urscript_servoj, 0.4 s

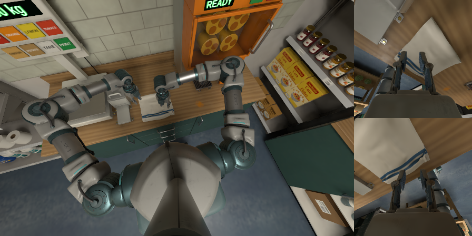R joints 101 23 -105 109 -85 76 -64, 418 -36 114, 0 0 -100, -53 -85 0, 36. L joints 105 31 -113 96 -79 73 -78, 505 135 112, -1 0 -100, 66 -76 -1, 30. Torso joints 411. Base. Head -16 69. Camera 52 -14 808, 34 -10 -93, -27 -96 0
servoj([1.7545, 0.4064, -1.8320, 1.8943, -1.4901, 1.3340, -1.1237]) # right
rq_move(160) # right
servoj([1.8256, 0.5419, -1.9747, 1.6721, -1.3871, 1.2800, -1.3654]) # left
rq_move(175) # left
set_torso([0.411])
set_base([0.000, 0.000, 0.0000])
set_head([-0.2732, 1.2000])

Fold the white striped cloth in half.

servoj([1.7654, 0.3626, -1.8385, 1.8667, -1.4740, 1.3237, -0.9286]) # right
servoj([1.8118, 0.4975, -1.9755, 1.5370, -1.3558, 1.2884, -1.1618]) # left
rq_move(167) # left
